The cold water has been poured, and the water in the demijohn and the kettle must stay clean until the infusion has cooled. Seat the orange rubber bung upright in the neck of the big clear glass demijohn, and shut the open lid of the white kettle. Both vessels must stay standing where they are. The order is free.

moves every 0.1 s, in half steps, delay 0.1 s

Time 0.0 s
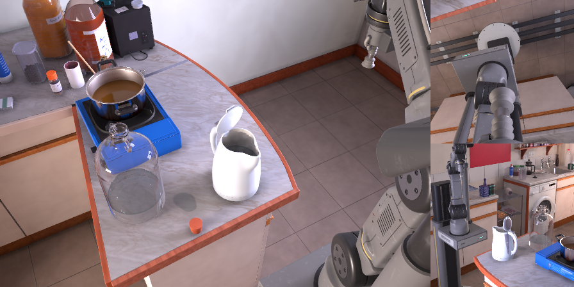C547 R570616416500600500589500547040e576612342

hold
B500504500
B500514500
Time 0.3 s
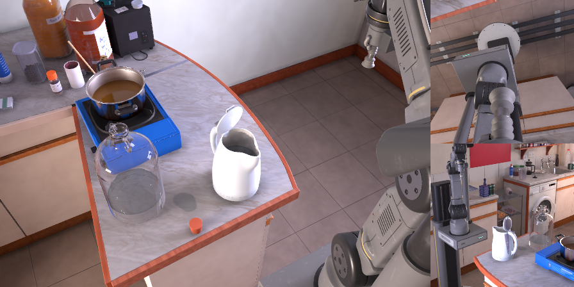C547 R570616416500600500589500547040e576612341

B500528500
B500541500
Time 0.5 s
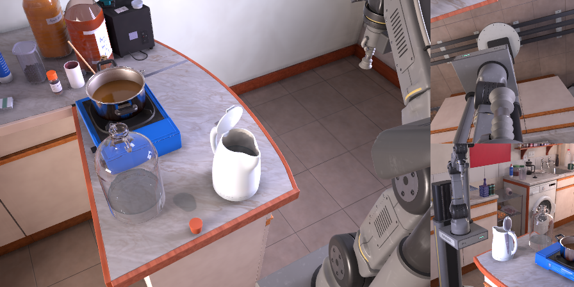C547 R566616414500600500589500547040e571612339

B500551500
B500557500
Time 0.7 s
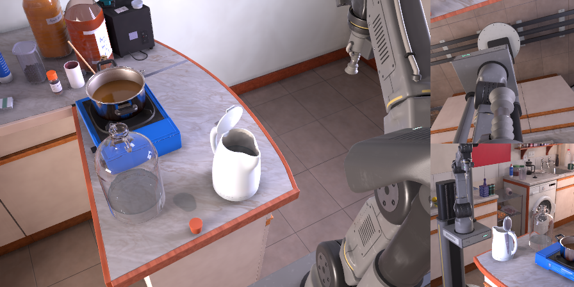C547 R558616410500600500589500547040e566612337

B500560500
B499559500
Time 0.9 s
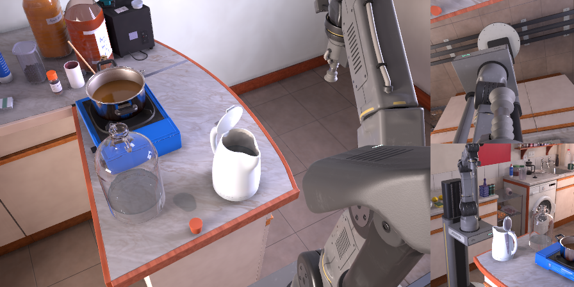C547 R546616404500600500589500547040e555612331

B499556500
B501548500
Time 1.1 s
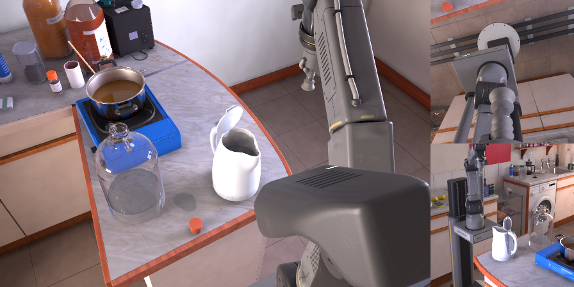C547 R532616396500600500589500547040e538612321

B500538500
B499526500
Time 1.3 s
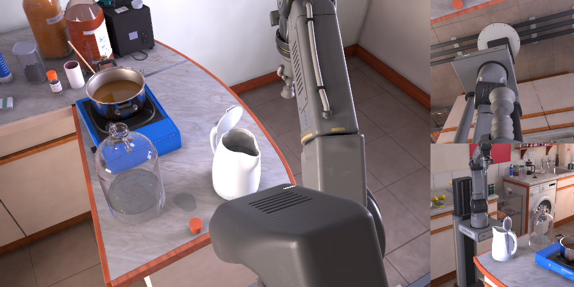C547 R525616393500600500589500547040e533612319

B500512500
hold
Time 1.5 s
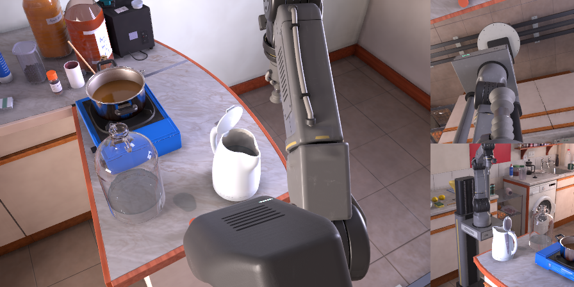C547 R521616390500600500589500547040e527612316

hold
hold
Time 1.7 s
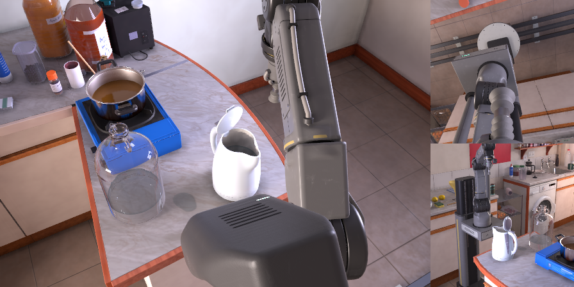C547 R522616391500600500589500547040e527612316

hold
hold
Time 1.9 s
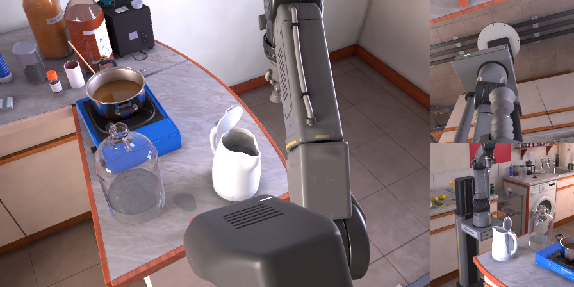C547 R522616390500600500589500547040e527612316

hold
hold
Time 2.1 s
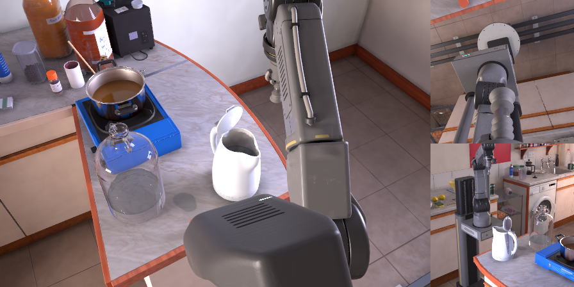C547 R522616390500600500589500547040e527612316

hold
hold
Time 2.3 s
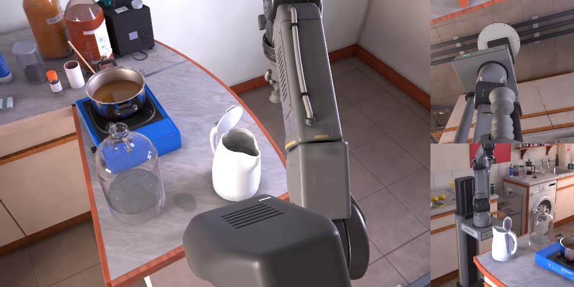C547 R522616390500600500589500547040e527612316

R493518502
R484538502
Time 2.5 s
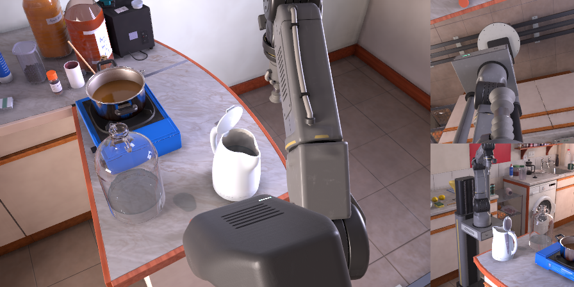C547 R521617390500600500589500546040e527612316

R478556502
R473570503
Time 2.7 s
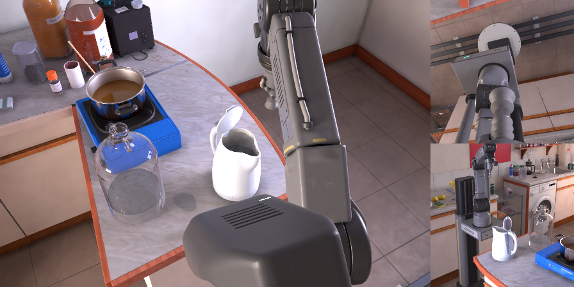C547 R519622391500600500588500547040e527612314

R466582504
R462588505
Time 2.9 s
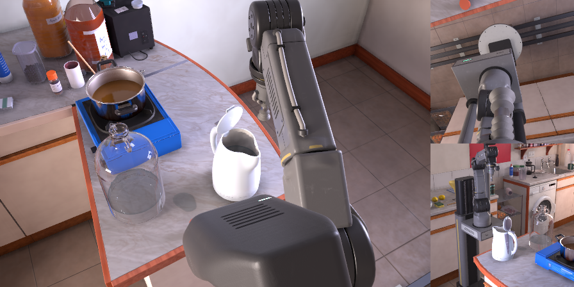C547 R515633391500600500588500547040e528613310

R462592505
R464594505
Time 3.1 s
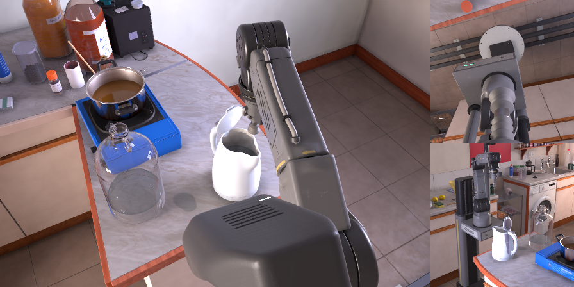C547 R511643392500600500589500547040e528613309

R464592505
R464592505
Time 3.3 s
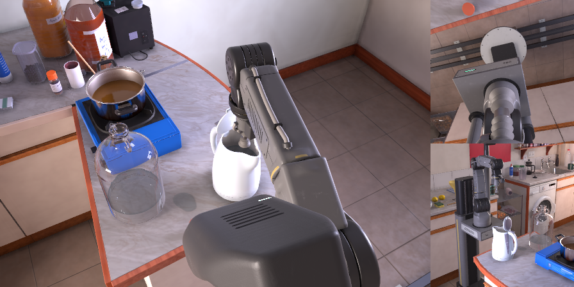C547 R507654393500600500589500547040e528613308

R464594505
R464594505
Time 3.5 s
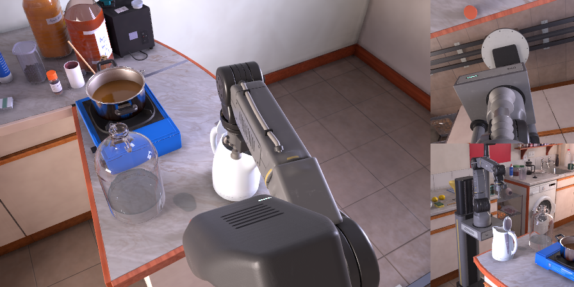C547 R504662393500600500589500547040e528613309

R466594506
R464592505
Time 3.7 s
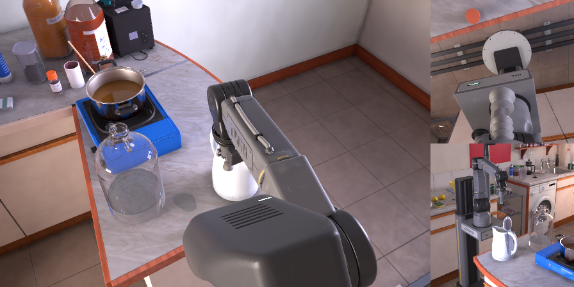C547 R499675394500600500589500546040e527613312

R464594505
R464594505
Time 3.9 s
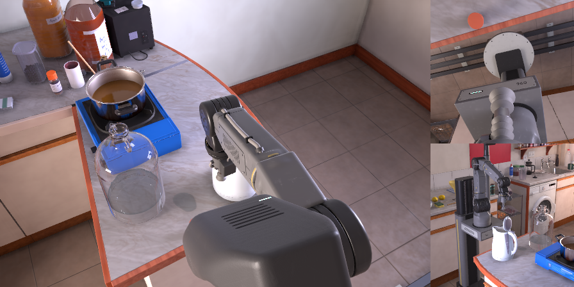C547 R496683394500600500589500547040e527612314

R466592506
R464592505
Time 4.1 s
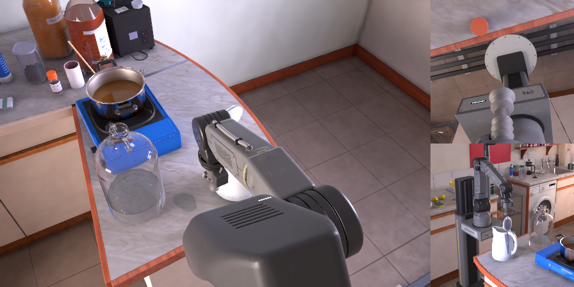C547 R491696395500600500589500546040e524612323

R464592505
R466592506
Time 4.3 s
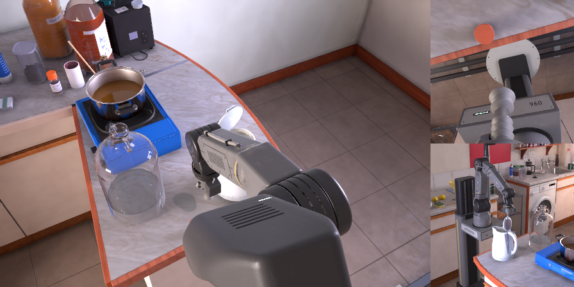C547 R487706396500600500589500546040e522612330

R470582506
R473570503
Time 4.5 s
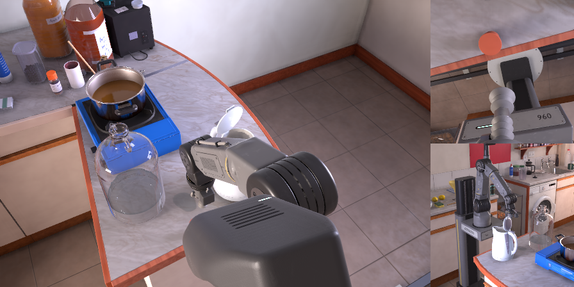C547 R483716397500600500589500546040e519613338

R480552501
R484536502
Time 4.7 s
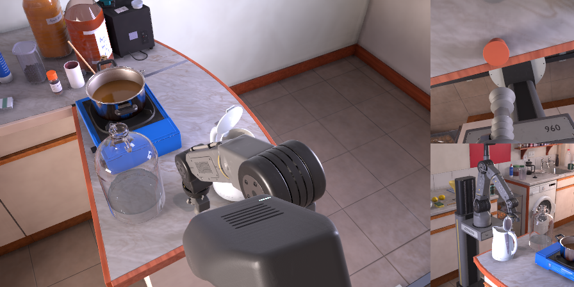C547 R481722397500600500589500547040e517614343

R491518501
hold
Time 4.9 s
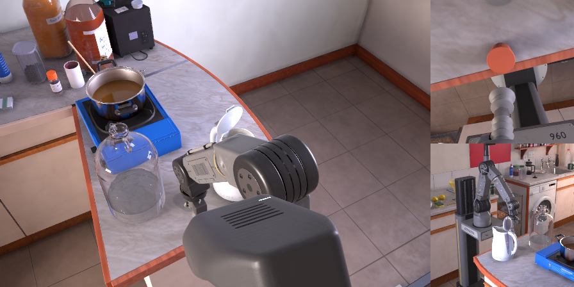C547 R480724397500600500588500547040e516614345

hold
hold
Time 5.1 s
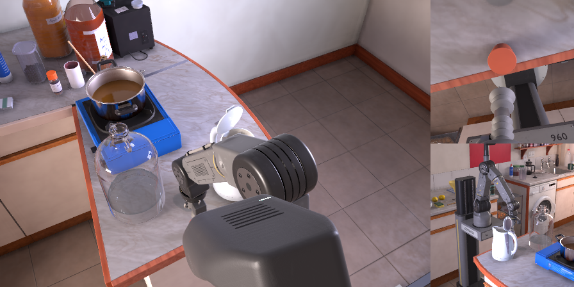C547 R480724397500600500588500547040e516615345

R499520508500500500460
R499538515
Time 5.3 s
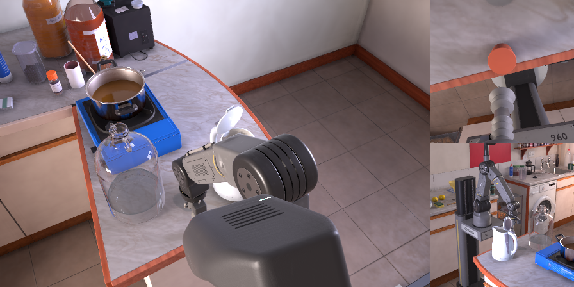C547 R480725397500600500588500547040e516615345

R499546515
R499546508
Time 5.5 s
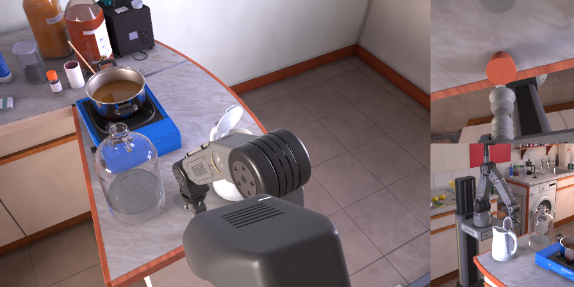C547 R479730399500600500589500547040e515616349

R499540502
R500530500
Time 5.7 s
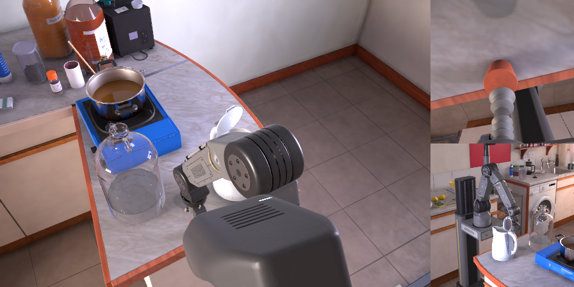C547 R479736400500600500588500547000e512618356

R500522500
R500516500
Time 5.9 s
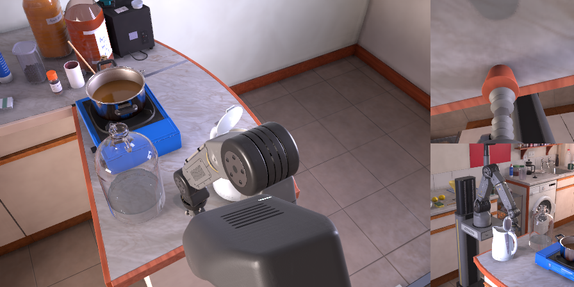C547 R479738400500600500588500547000e511619357

R500512500
R500508500
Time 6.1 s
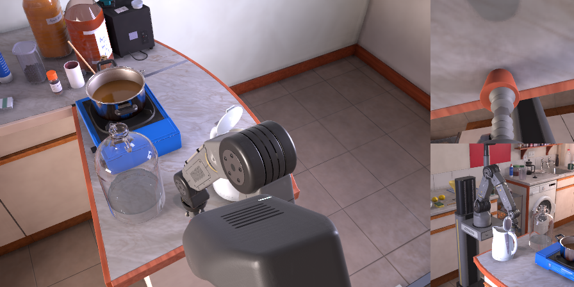C547 R479739400500600500588500547000e511620358

R500506500
hold
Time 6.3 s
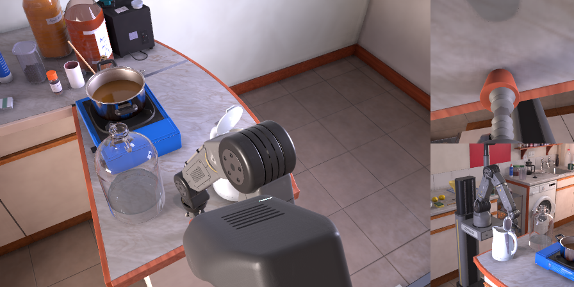C547 R479740400500600500589500547000e511620359

hold
R497490501
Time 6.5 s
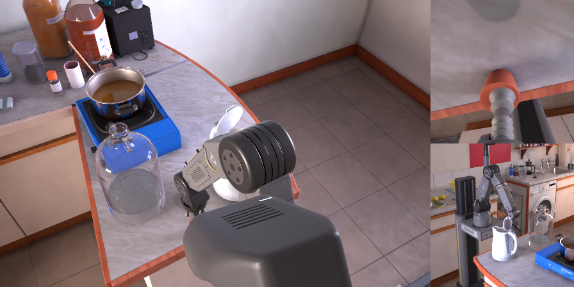C547 R479740400500600500589500547000e511620359

R493470502
R490446503
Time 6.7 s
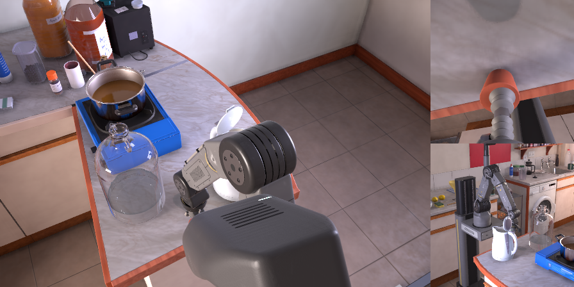C547 R479738400500600500588500547000e511620358

R488426504
R484414507
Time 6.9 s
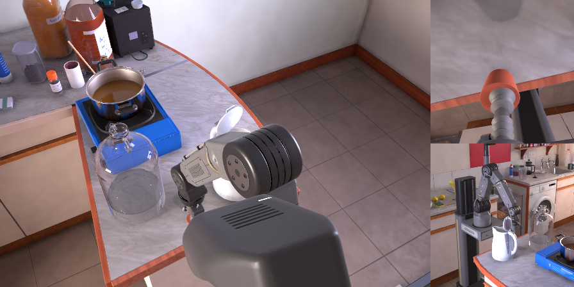C547 R477729400500600500588500547000e513617351

R482406508
R481402510
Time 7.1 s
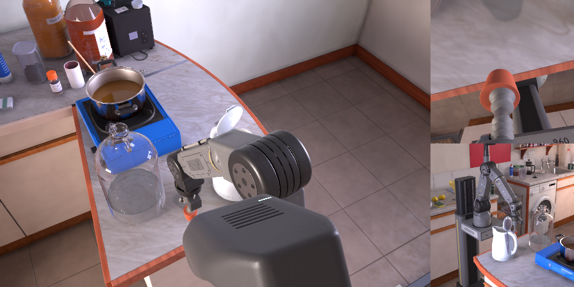C547 R475718401500600500588500547000e515615346

R479402509
R479402511
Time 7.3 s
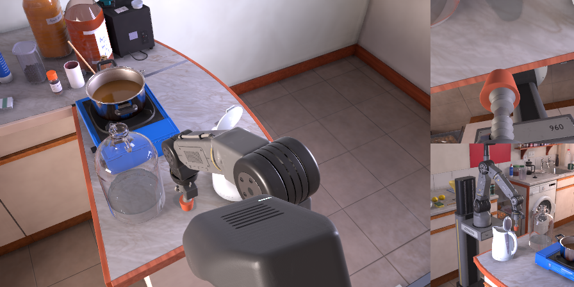C547 R474710402500600500588500547000e516614343

R479404511
R476404512
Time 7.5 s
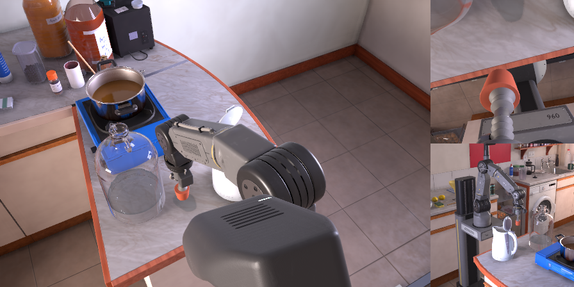C547 R471697404500600500588500547000e518613338

R473406513
R471406514
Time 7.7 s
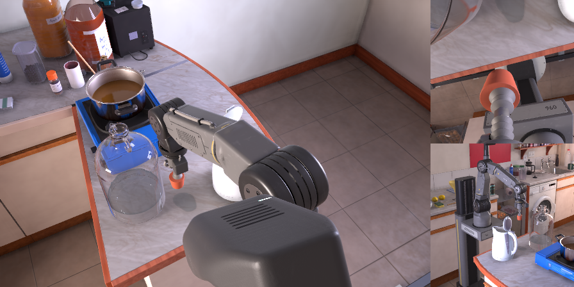C547 R468686405500600500589500547000e518613337

R466406515
R463410518
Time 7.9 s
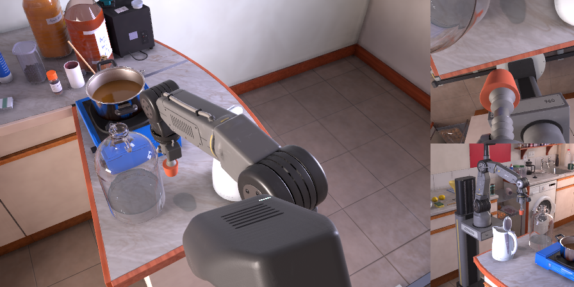C547 R464675407500600500588500547000e517613338

R459416523
R451420528
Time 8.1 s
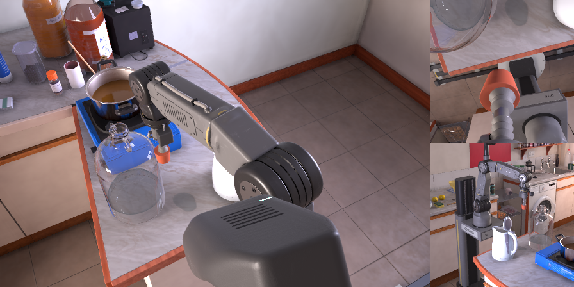C547 R461668408500600500588500547000e517613340

R442428533
R432444542
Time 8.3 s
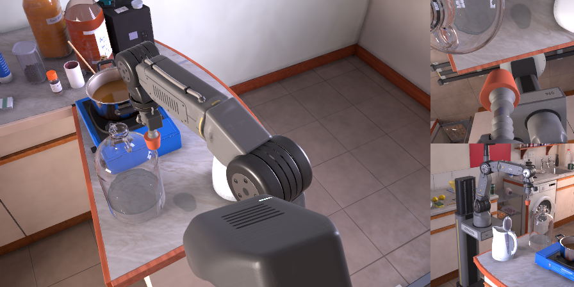C547 R454657413500600500588500547000e512616348

R424462548
R426484547
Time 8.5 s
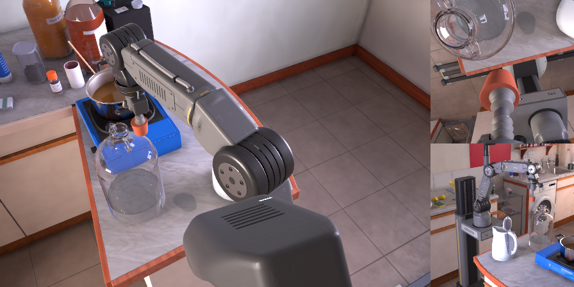C547 R448653417500600500588500547000e509618352

R435500541
R449510532
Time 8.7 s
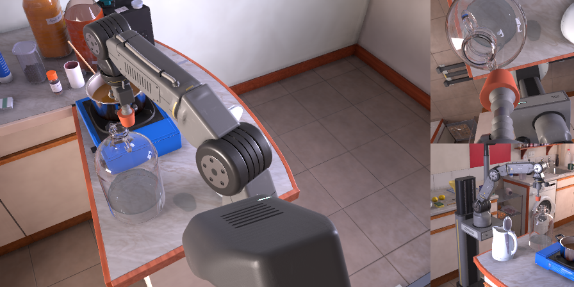C547 R440652421500600500589500547000e502623360

R465514523
R483508511
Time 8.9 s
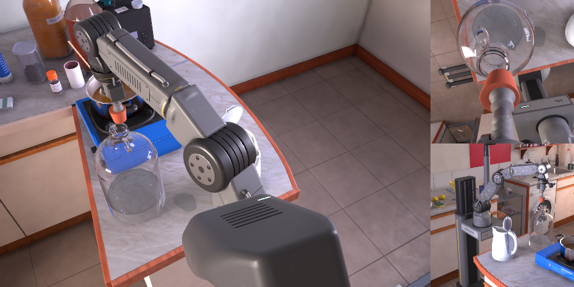C547 R435653425500600500588500547000e496628365

hold
hold
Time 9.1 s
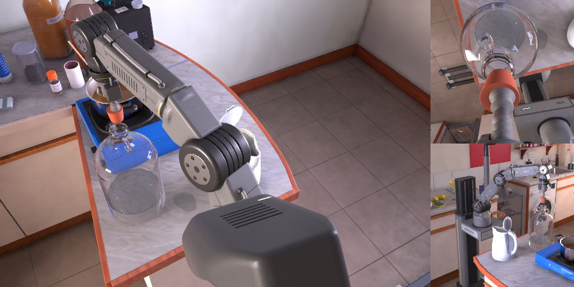C547 R434654426500600500588500547000e494630367

hold
R498504499
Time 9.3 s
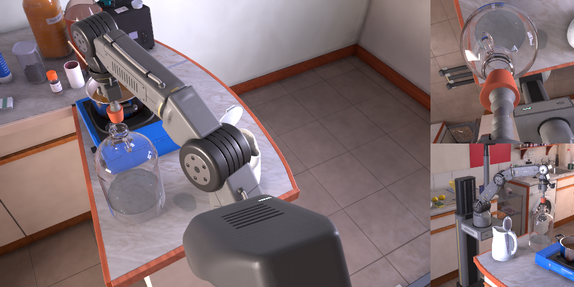C547 R434654426500600500588500547000e494630367

R499510497
R500512496
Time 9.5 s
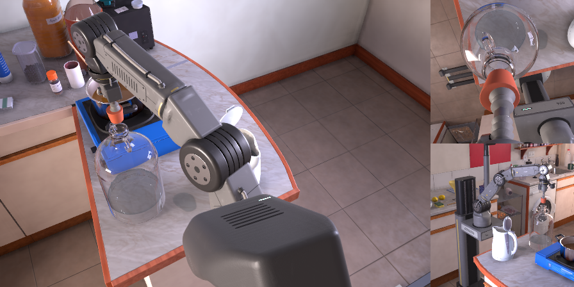C547 R434654425500600500588500547000e494630367

R500510494
R500508494e511496500
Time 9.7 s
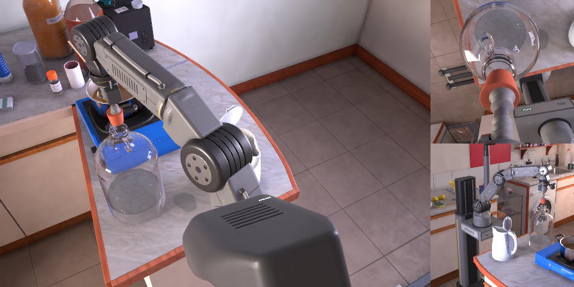C547 R434656425500600500588500547000e494630367

R499510497
R500512500
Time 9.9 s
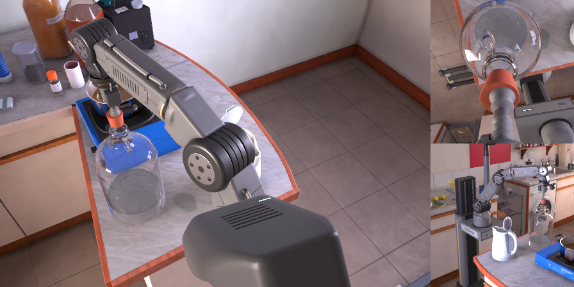C547 R434657424500600500588500547000e495629366

R498512499
R500510500
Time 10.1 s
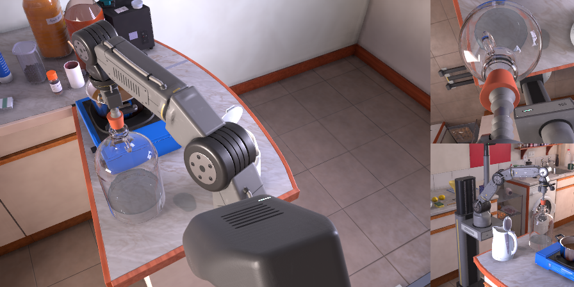C547 R434658424500600500588500547000e496629366

R502510501
R500510500
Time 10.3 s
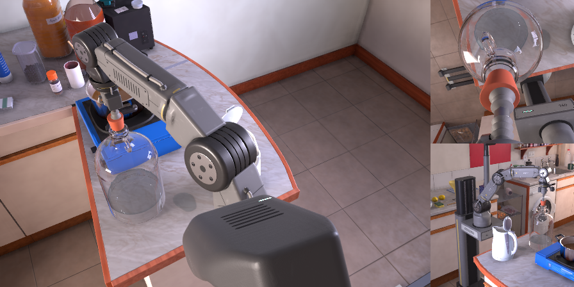C547 R434659424500600500588500547000e496629366

R500512500
R500512500
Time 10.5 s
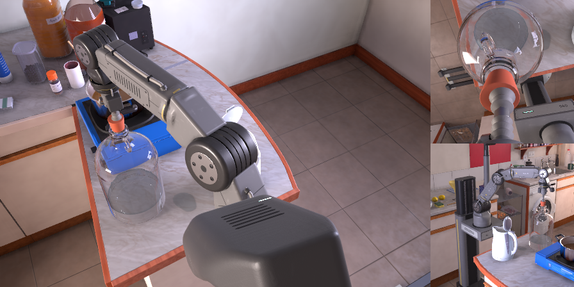C547 R434660424500600500588500547000e496628366

R500510500
R500510500
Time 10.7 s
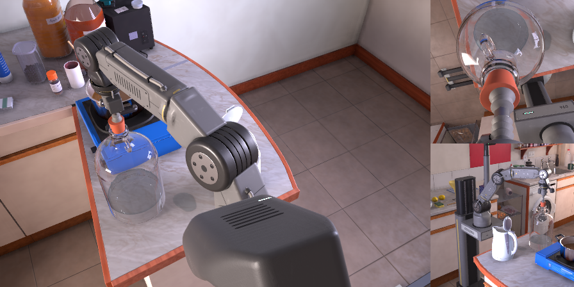C547 R434662424500600500588500547000e497628366

R500510500
R500510500
